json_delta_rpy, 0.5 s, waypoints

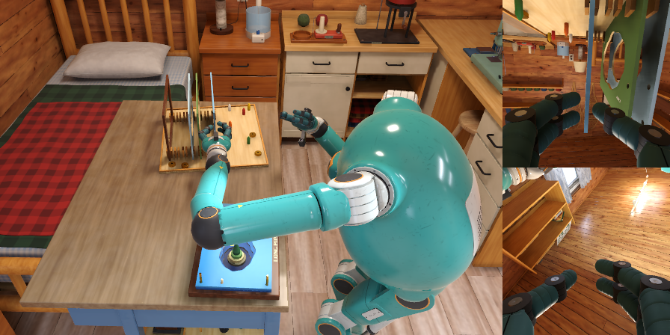R 356 -105 1071, 20 77 60, -98 11 18, 20, tips 0 -19 146, 12 18 147, -12 18 147. L 593 -40 995, 52 -85 -8, 85 52 0, 12, tips 0 15 145, 12 -14 146, -12 -14 146. Base. Camera -21 974 1765, 34 -71 -62, -90 -43 0

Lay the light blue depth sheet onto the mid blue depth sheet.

{"right": {"position": {"x": 0.3, "y": 0.4, "z": -0.3}, "rotation": {"roll": 0.0, "pitch": 0.1, "yaw": 0.2}, "thumb": {"thumb_x": 0.0, "thumb_y": -0.2, "thumb_z": 0.1}, "index": {"index_x": 0.0, "index_y": -0.2, "index_z": 0.0}, "middle": {"middle_x": 0.0, "middle_y": -0.1, "middle_z": 0.1}}, "left": {"position": {"x": 16.6, "y": -24.0, "z": 0.7}, "rotation": {"roll": -3.7, "pitch": -1.9, "yaw": 0.6}, "thumb": {"thumb_x": 0.0, "thumb_y": 0.1, "thumb_z": 0.0}, "index": {"index_x": 0.0, "index_y": 1.5, "index_z": -0.1}, "middle": {"middle_x": 0.0, "middle_y": -0.3, "middle_z": 0.1}}, "base": {"forward": -0.1, "left": 0.3, "turn_left": 0.0}}
